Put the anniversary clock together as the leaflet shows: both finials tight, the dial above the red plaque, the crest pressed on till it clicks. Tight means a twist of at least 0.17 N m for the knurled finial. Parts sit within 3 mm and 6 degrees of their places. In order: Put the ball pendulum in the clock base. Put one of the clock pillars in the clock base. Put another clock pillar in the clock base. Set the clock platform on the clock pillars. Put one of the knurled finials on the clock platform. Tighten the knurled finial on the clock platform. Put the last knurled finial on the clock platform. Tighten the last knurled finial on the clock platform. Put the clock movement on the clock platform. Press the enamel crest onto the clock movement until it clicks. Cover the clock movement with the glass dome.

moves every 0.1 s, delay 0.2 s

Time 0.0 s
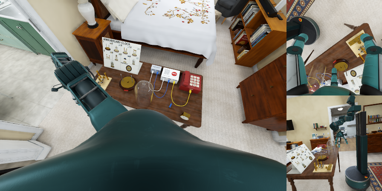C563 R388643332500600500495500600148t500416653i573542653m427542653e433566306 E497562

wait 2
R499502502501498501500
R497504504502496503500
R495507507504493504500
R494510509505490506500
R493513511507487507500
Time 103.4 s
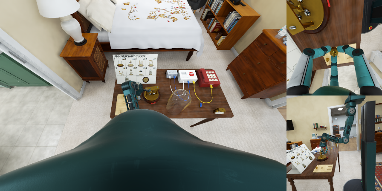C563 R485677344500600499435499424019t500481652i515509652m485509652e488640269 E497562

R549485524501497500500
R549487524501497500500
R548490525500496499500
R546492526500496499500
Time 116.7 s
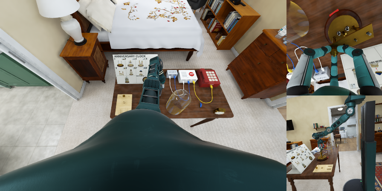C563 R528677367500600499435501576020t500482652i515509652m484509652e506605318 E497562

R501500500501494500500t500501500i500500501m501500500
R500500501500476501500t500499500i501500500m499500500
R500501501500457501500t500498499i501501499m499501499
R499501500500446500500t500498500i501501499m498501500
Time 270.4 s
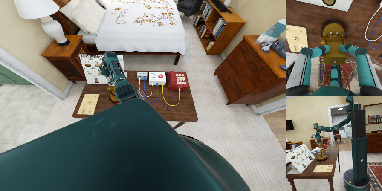C560 R430651375500600500593500462036t500478651i520512651m472516652e474597309 E564560

Rt499506498i490503498m518486492
Ri490503497m518486491
Rt499506498i490503497m518486492
Rt499506498i490503497m518486492
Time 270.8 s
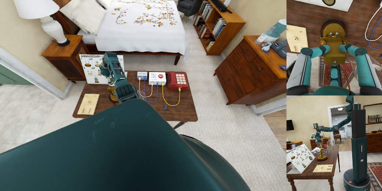C560 R431651376500600500593500462036t500478651i520512651m472516652e474597309 E564560

Rt499506497i491503497m518486491
R500499498t499506497i491503497m518486491
Rt499506497i491503497m518486491
Rt499506498i490503498m518486492
Rt499506498i490503498m518486492
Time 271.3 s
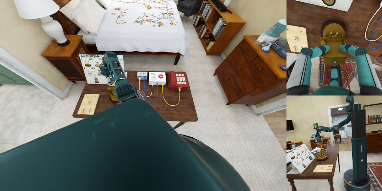C560 R431651376500600500593500462036t500478651i520512651m472516652e474597309 E564560

Rt499506498i490503498m518486492
R500500499i490503497m518486491
R500507498498501500500t499506497i490503497m518486491
R499515497495502500500t499506497i490503497m518486491
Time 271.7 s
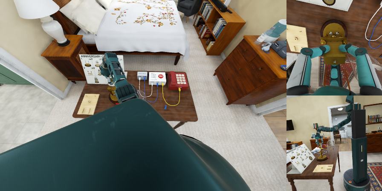C560 R431651375500600500593500462036t500478651i520512651m472516652e474597309 E564560

R499516498t499506498i491503498m518486492
R500511499t499506498i491503497m518486491
R500506499t499506498i490503497m518486491
R500502499t499506497i490503497m518486491
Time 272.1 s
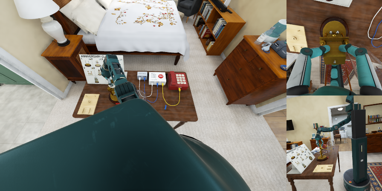C560 R430656375500600495592498460036t500478651i520512651m472516652e474594310 E564560

Rt499506498i490503498m518486492
Rt499506498i490503498m518486492
R500499500t499506498i490503498m518486492
Rt499506497i490503497m518486491
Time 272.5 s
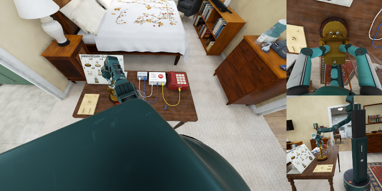C560 R430658374500600496592498461036t500478651i520512651m472516652e474594310 E564560

Rt499506497i490503497m518486491
Rt499506498i490503497m518486492
Rt499506498i490503497m518486491
R500498501t499506498i490503497m518486491
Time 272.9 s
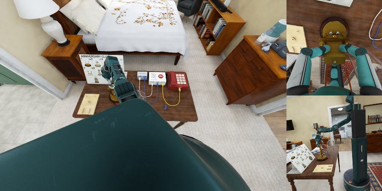C560 R430658374500600495592498461036t500478651i520512651m472516652e474594310 E564560

R499498502t499506497i490503497m518486491
Rt499506497i491503497m518486491
Rt499506497i491503497m518486491
Rt499506498i490503497m518486491
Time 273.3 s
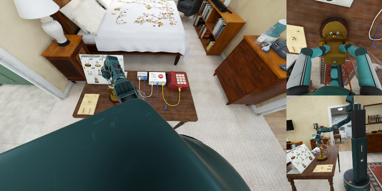C560 R430658375500600495592498460036t500478651i520512651m472516652e473592311 E564560

Rt499506498i490503497m518486491
Rt499506498i490503498m518486492
Rt499506498i490503498m518486492
Rt499506498i490503498m518486492
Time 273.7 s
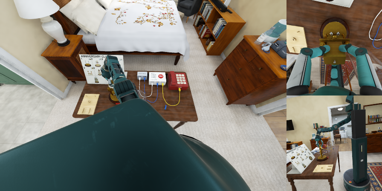C560 R430658375500600496592498460036t500478651i520512651m472516652e473592311 E564560

R500500500t499506497i490503497m518486491
R500501500t499506497i490503497m518486491
Rt499506497i490503497m518486491
Rt499506498i490503497m518486491
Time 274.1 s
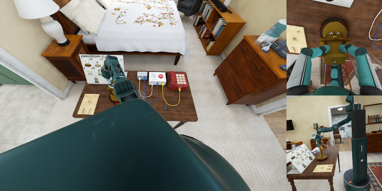C560 R430658375500600495592498461036t500478651i520512651m472516652e473591311 E564560

Rt499506498i490503497m518486491
Rt499506498i490503497m518486491
Rt499506498i491503498m518486492
Rt499506498i491503498m518486492
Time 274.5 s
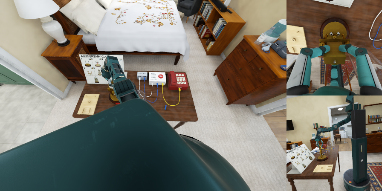C560 R430659375500600496592498461036t500478651i520512651m472516652e473591311 E564560

R501500499t499506498i491503498m518486492
R501501499t499506497i490503497m518486491
R500502499t499506497i490503497m518486491e499501501
R500503500t499506497i490503497m518486491e499502501
R500503500t499506498i490503498m518486492e499504501
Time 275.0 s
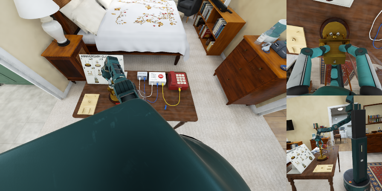C560 R430659375500600496592498461036t500478651i520512651m472516652e473591311 E564560

R500503500t499506498i490503497m518486491e499504501
R500503500t499506498i491503498m518486492e499504500
R500503500t499506497i490503497m518486491e500504500
R500502500t499506497i490503497m518486491e500504500
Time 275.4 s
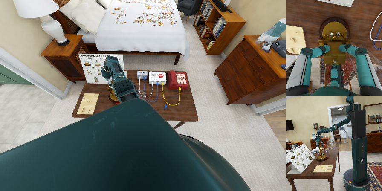C560 R430659375500600495592498460036t500478651i520512651m472516652e473590311 E564560

R500502500t499506497i490503497m518486491e500503500
Rt499506498i491503497m518486492e500502500
R500500500t499506498i491503497m518486492
Rt499506498i491503498m518486492
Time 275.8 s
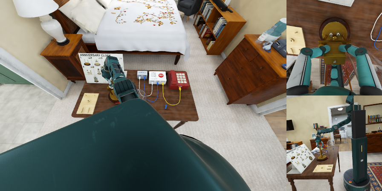C560 R430659375500600495592498460036t500478651i520512651m472516652e473591311 E564560

Rt499506498i491503498m518486492
Rt499506498i491503498m518486492
Rt499506498i490503498m518486492
Rt499506497i490503497m518486491
Rt499506497i490503497m518486491
R500500499t499506497i490503497m518486492
Rt499506498i491503498m518486492
